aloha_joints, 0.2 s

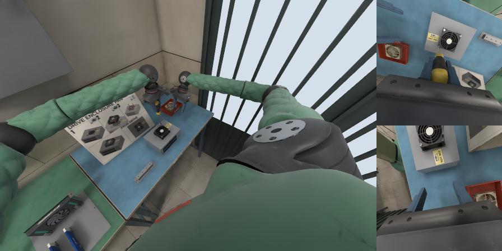R joints 38 64 -46 105 93 -82 -76, 680 -401 164, -11 41 -90, 96 28 1, 66. L joints 78 5 -86 94 78 -93 -71, 671 -251 262, 0 -1 -100, -36 93 -1, 29. Torso joints 874. Base. Head -38 50. Camera 126 -56 768, 50 -39 -77, -62 -79 0
[1.366, 0.089, -1.505, 1.633, 1.356, -1.616, -1.243, 0.26, 0.662, 1.120, -0.809, 1.827, 1.620, -1.438, -1.326, 0.60, 0.874, 0.000, 0.000, 0.000, -0.664, 0.872]

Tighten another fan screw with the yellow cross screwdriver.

[1.334, 0.087, -1.474, 1.630, 1.327, -1.641, -0.790, 0.00, 0.660, 1.119, -0.810, 1.826, 1.618, -1.436, -1.328, 0.60, 0.876, 0.000, 0.000, 0.000, -0.664, 0.872]
